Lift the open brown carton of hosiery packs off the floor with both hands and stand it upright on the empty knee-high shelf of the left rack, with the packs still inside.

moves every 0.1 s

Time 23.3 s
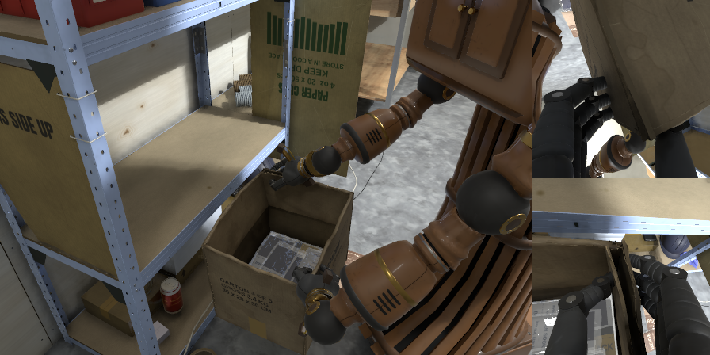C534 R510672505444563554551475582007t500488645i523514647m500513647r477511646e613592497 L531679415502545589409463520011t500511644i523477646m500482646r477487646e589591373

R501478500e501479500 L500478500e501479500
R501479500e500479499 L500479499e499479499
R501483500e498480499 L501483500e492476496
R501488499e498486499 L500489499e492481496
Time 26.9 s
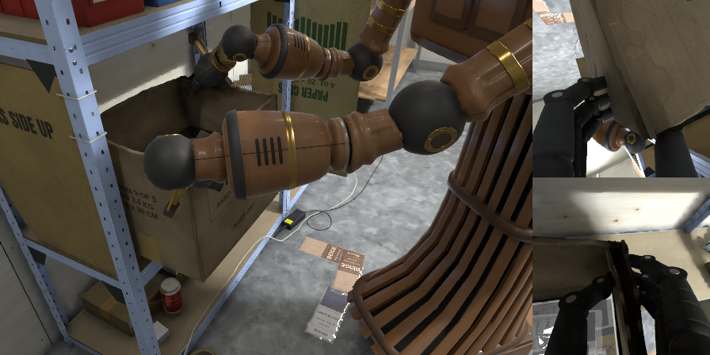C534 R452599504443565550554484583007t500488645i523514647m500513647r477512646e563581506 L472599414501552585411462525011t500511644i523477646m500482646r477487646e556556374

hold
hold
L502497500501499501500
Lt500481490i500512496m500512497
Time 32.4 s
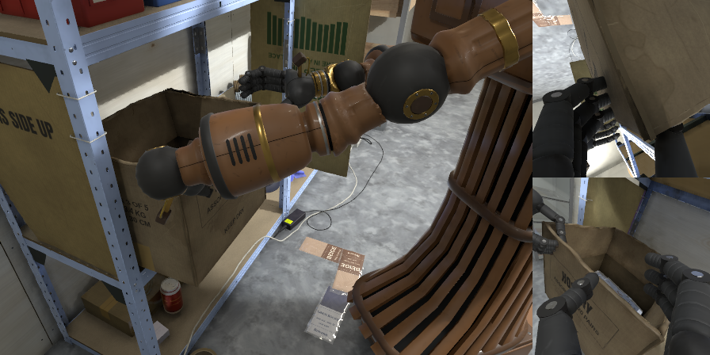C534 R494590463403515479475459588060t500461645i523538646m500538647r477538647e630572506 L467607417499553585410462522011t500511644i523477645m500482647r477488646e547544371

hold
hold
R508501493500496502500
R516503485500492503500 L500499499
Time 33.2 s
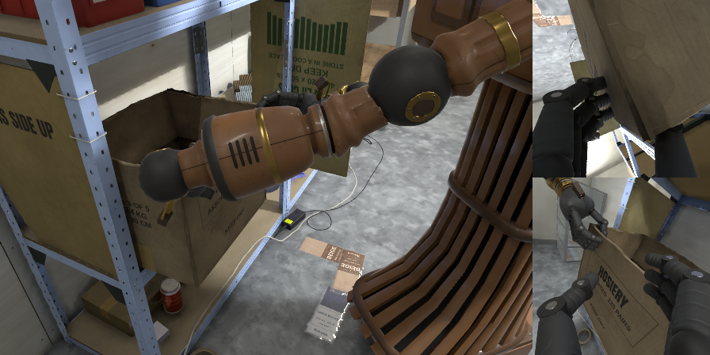C534 R505601448410510458458459581060t500461645i523538646m500538647r477538647e636569500 L467607417499552585410462522011t500511644i523477645m500482646r477488646e548545371

R505545478496491495500 L502501498
R499549482496494493500 L501501498
R495550485496497492500 L501501499
R493550487496498491500 L501501499
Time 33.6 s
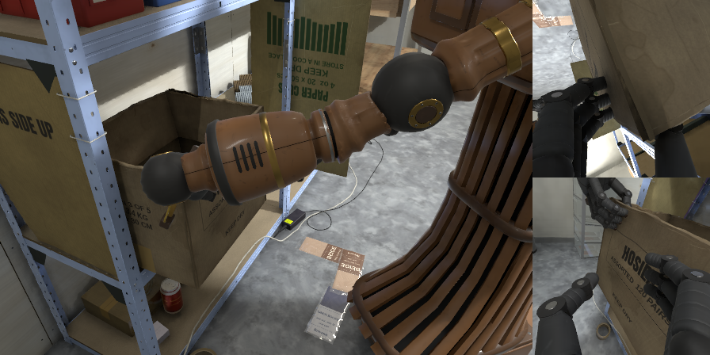C534 R504622440414516451448469580060t500461645i523538646m500538647r477538647e629575494 L468608416499552585410462522011t500511644i523477645m500482646r477488646e549547371

R490549487496499490500 L501500499
R487548487497500490500
R484541487497500491500
R482532486498500493500 L500499500
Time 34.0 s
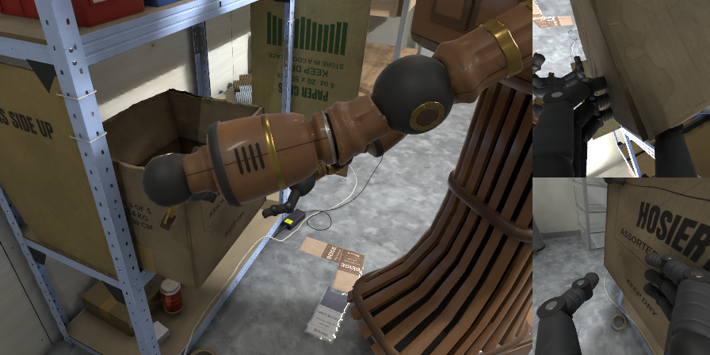C534 R498642434417524449445481581060t500461645i523538646m500538647r477538647e616581489 L468609416499552585410462522011t500511644i523477645m500482646r477488646e550548371

R482522486499500495500
R484514488500500497500
R488507492
R492503495
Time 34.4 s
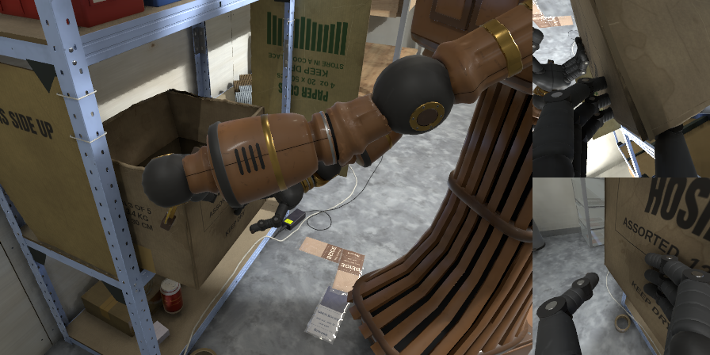C534 R491647430418527449444483581060t500461645i523538646m500538647r477538647e607584484 L468609416499552585410462522011t500511644i523477645m500482646r477488646e550548371

R496501497500500499500
hold
hold
hold
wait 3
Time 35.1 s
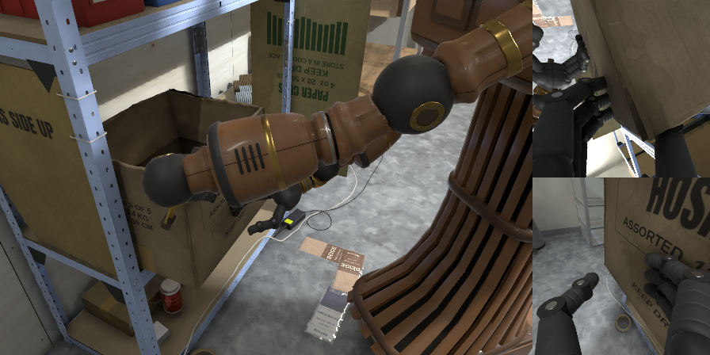C534 R491648429418528449444483581060t500461645i523538646m500538647r477538647e606584483 L468609416499552585410462522011t500511644i523477645m500482646r477488646e550548371

L500499501
hold
hold
hold
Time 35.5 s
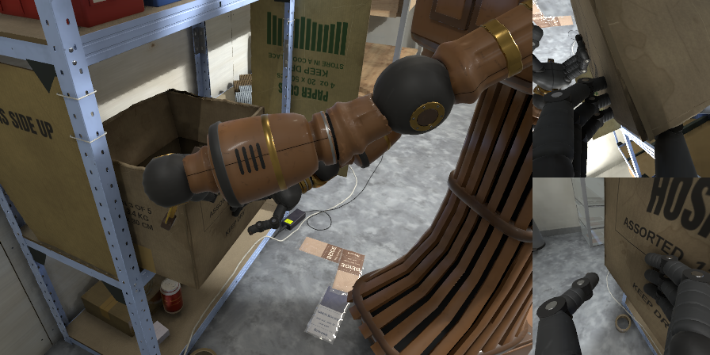C534 R491648429418528449444483581060t500461645i523538646m500538647r477538647e606584484 L469609416499552585410462522011t500511644i523477645m500482646r477488646e550548371

R499499501 L499499500500500500500t500490495i500505499m500506498r500506498
L499498500t500501500i500501500m500501500r500501500
R498499502 L499494499500500501500t500502500i500499500m500499500r500499500
R497500502 L500490497t500502500i500497500m500497500r500497500
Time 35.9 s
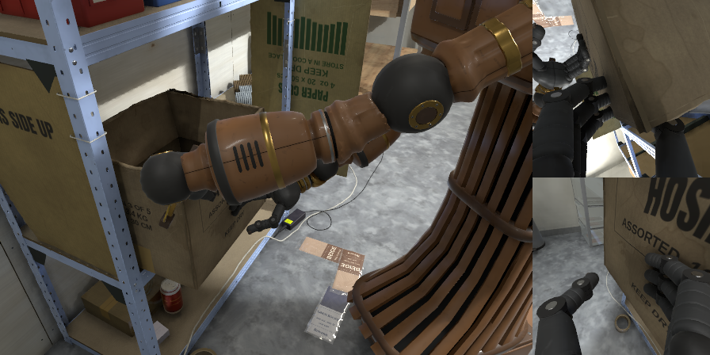C534 R490648430418528449444483581059t500461645i523538646m500538647r477537647e605584484 L468607416499552585411461523015t500513645i523476646m500481646r477486647e549548371

R496499502 L501484494t500503500i500496500m500496500r500496500
R494499502 L502479490t500512500i500492500m500492500r500490500
R491500503r500502500 L503475485500499500500t500520499i500484501m500485500r500483500
R489500504 L505471481500497500500t500531497i500477500m500479500r500478500
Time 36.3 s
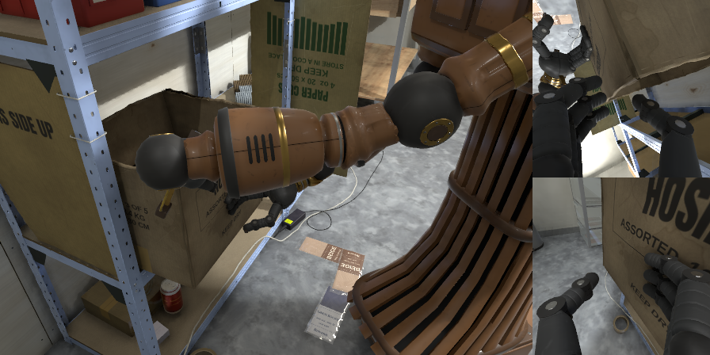C534 R488648431418528450444483581058t500461645i523538646m500537647r477537647e604585485 L469597411497553585410461521040t500527645i523464647m500470647r477474647e554554372

R487500506r500502500 L511472476500494500500t500526499i500477500m500478500r500477500
R484500508r500503500 L518476471501493500500t500516500i500487500m500487500
R480500510m500502500 L526484470501492499500i500497500m500495500
R476499511500500500500 L532491470500491499500i500503500
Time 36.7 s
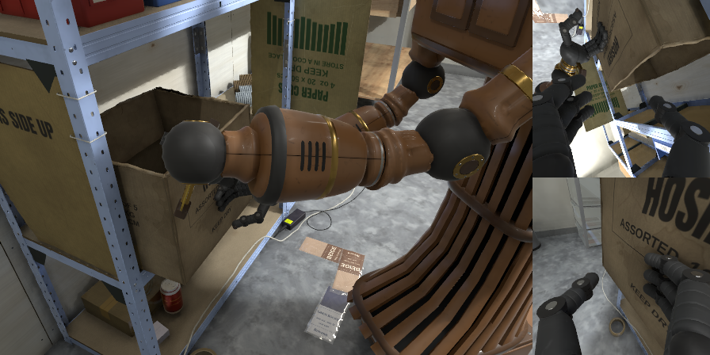C534 R480648434418528450444483581059t500461645i523538646m500537647r477537647e598586487 L478588399487553584408461511076t500547645i523448647m500454647r477455647e566566371

R473500513 L537497473501491500500i500506500
R472499514i500501501r500503500 L540502476501492500500i500505500r500499500
R472500515 L539505479501492500500
R471500514 L538506481500493500500i500502500
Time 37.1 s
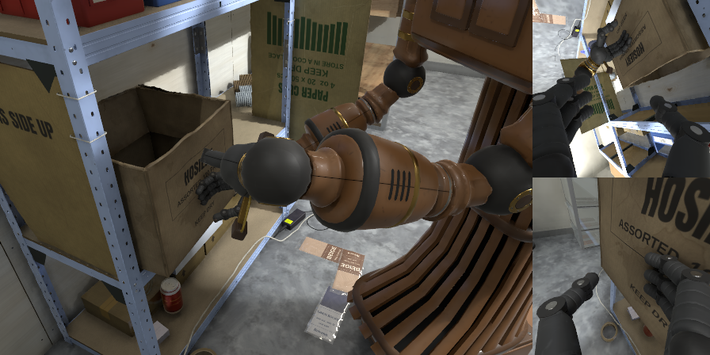C534 R469648440418527450444483581059t500461645i523538647m500538647r477538647e588586490 L494589388476553581408461498076t500548645i523453647m500454647r477454647e585578368

R472500514i500501500 L535506485500494499500
R473500513 L531506488501494499500
R475499512 L525506491501495500500
R477499512 L520505493500496501500
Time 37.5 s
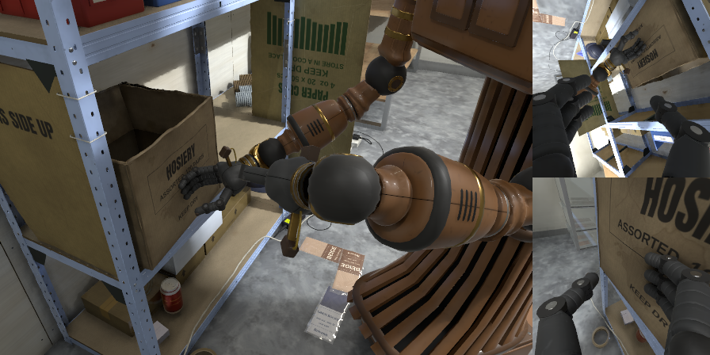C534 R457647446418527450444483581059t500461645i523538647m500538647r477538647e577586493 L507591383469553579408461490076t500548645i523454647m500454647r477454647e602584364

R481500509 L514504495
R484500507 L510504496501499500500
R488500506 L506503498501499500500
R491500505i500501499 L503501499
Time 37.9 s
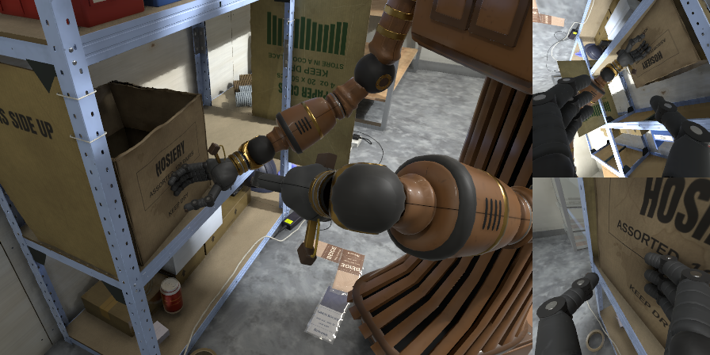C534 R451647449418527450444483581059t500461645i523538647m500538647r477539647e570585493 L511593382467552579409461488076t500548645i523454647m500454647r477454647e609585362

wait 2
Rr500501500
hold
Ri500502500
hold
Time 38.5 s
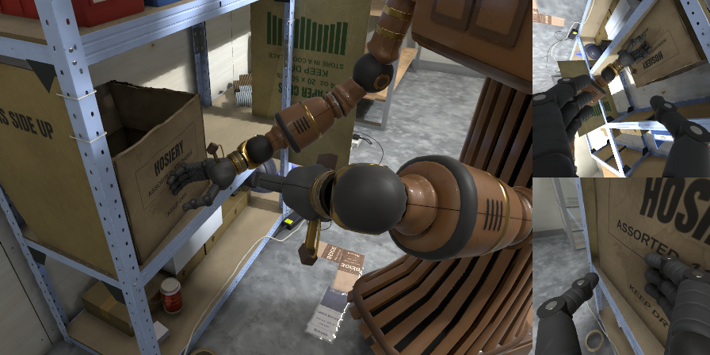C534 R451647449418528450445483581059t500461645i523538646m500538647r477538647e569585494 L511593382467552579409461488076t500548645i523454647m500454647r477454647e609585362

R504500500
R511498500i500502501
R521496502i500500501r500499500
R531493506m500499500
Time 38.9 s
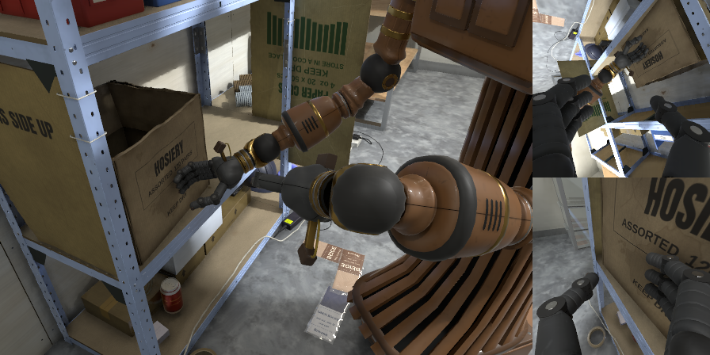C534 R457646450418528450444483581060t500461645i523539647m500539647r477539647e574585495 L511593382467552579409461488076t500548645i523454647m500454647r477454647e609585362

R536490510
R539487515
R539484518
R539482520
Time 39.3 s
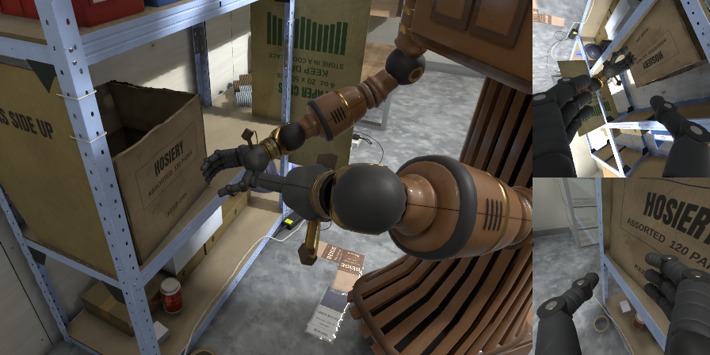C534 R474640457418528450444483581059t500461645i523539647m500538647r477538647e592584505 L511593382467552579409461488076t500548645i523454647m500454647r477454647e609585362

R537481522
R536481523
R532483521
R526485518
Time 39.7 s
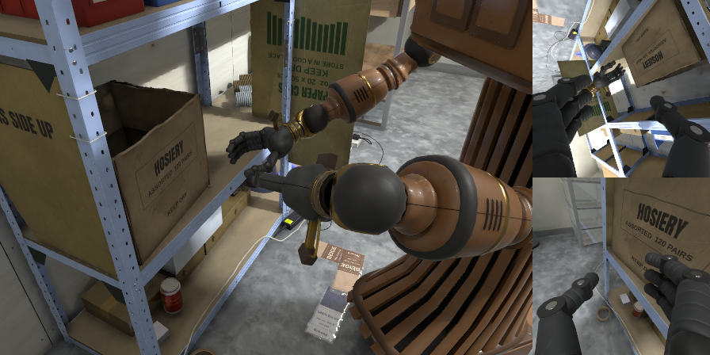C534 R489633467418528450444483581059t500461645i523539647m500538647r477538647e607577519 L511593382467552579409461488076t500548645i523454647m500454647r477454647e609585362

R518489513 L500500500
R512493509
R507496505
hold
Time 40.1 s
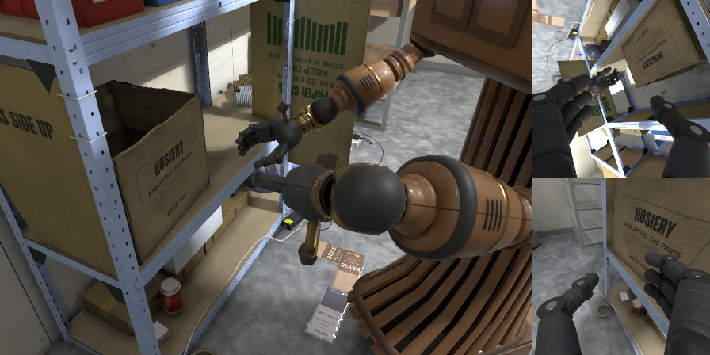C534 R493630470418528450444483581059t500461645i523539647m500538647r477538647e611572525 L511593382467552579409461488076t500548645i523454647m500454647r477454647e609585362

R501499500
hold
hold
hold
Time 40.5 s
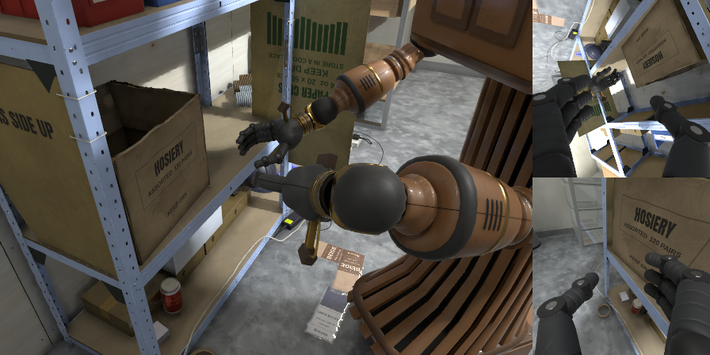C534 R493630470418528450444483581059t500461645i523539647m500538647r477538647e612572525 L511593382467552579409461488076t500548645i523454647m500454647r477454647e609585362

hold
hold
hold
hold
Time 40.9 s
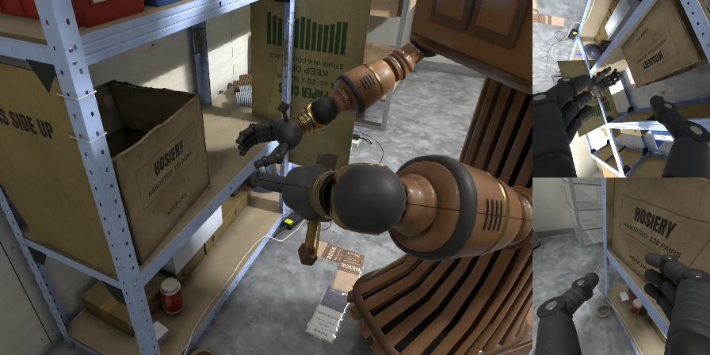C534 R493630470418528450444483581059t500461645i523539647m500538647r477538647e612572525 L511593382467552579409461488076t500548645i523454647m500454647r477454647e609585362

done
